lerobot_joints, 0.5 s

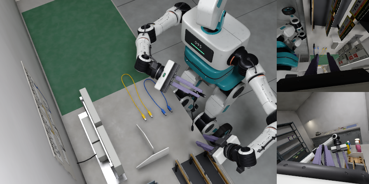R joints 105 -10 -66 43 -28 64 -27, 426 276 485, -36 93 -12, 83 25 -51, 11. L joints 79 71 -55 71 129 -103 -72, 462 374 237, 7 -75 -66, 100 10 0, 36. Torso joints 305. Base. Camera 933 684 1522, -27 -46 -85, -79 60 -8
{"right_j1.pos": 104.6, "right_j2.pos": -9.5, "right_j3.pos": -66.4, "right_j4.pos": 42.7, "right_j5.pos": -27.7, "right_j6.pos": 64.1, "right_j7.pos": -27.3, "right_grip.pos": 8, "left_j1.pos": 79.2, "left_j2.pos": 71.3, "left_j3.pos": -55.2, "left_j4.pos": 70.9, "left_j5.pos": 128.5, "left_j6.pos": -102.9, "left_j7.pos": -72.0, "left_grip.pos": 28, "t1.pos": 305.0, "forward.pos": 0.0, "left.pos": 0.0, "turn_left.pos": 0.0}

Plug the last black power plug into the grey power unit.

{"right_j1.pos": 104.6, "right_j2.pos": -9.5, "right_j3.pos": -66.4, "right_j4.pos": 42.7, "right_j5.pos": -27.7, "right_j6.pos": 64.1, "right_j7.pos": -27.3, "right_grip.pos": 0, "left_j1.pos": 79.2, "left_j2.pos": 71.3, "left_j3.pos": -55.2, "left_j4.pos": 70.9, "left_j5.pos": 128.5, "left_j6.pos": -102.9, "left_j7.pos": -72.0, "left_grip.pos": 28, "t1.pos": 305.0, "forward.pos": -0.1, "left.pos": 0.0, "turn_left.pos": 0.0}
